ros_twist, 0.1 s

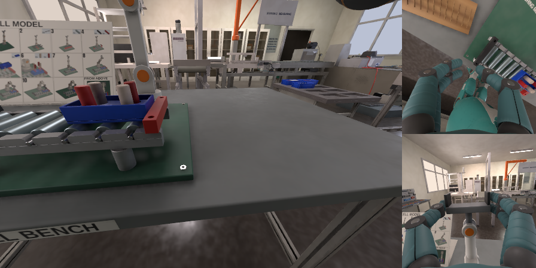R 554 174 397, 93 28 24, 29 -96 0, 71, tips 0 -46 146, 12 41 147, -12 42 146. L 300 403 192, 0 0 -100, 65 -76 0, 24, tips 0 21 145, 12 -20 147, -12 -20 146. Base. Head 3 30. Camera 188 5 139, 87 5 -50, 6 -100 0

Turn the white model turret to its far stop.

right_twist: {linear: {x: 0.004, y: -0.002, z: 0.000}, angular: {x: 0.00, y: 0.01, z: 0.78}}
right_gripper: {position: 0.055}
right_thumb: {thumb_x: 0.000, thumb_y: 0.000, thumb_z: 0.000}
right_index: {index_x: 0.000, index_y: 0.000, index_z: 0.000}
right_middle: {middle_x: 0.000, middle_y: 0.000, middle_z: 0.000}
left_twist: {linear: {x: 0.000, y: 0.000, z: 0.000}, angular: {x: 0.00, y: 0.00, z: 0.00}}
left_gripper: {position: 0.024}
left_thumb: {thumb_x: 0.000, thumb_y: 0.000, thumb_z: 0.000}
left_index: {index_x: 0.000, index_y: 0.000, index_z: 0.000}
left_middle: {middle_x: 0.000, middle_y: 0.000, middle_z: 0.000}
cmd_vel: {linear: {x: 0.000, y: 0.000}, angular: {z: 0.00}}
head: {pan: 0.00, tilt: 0.00}
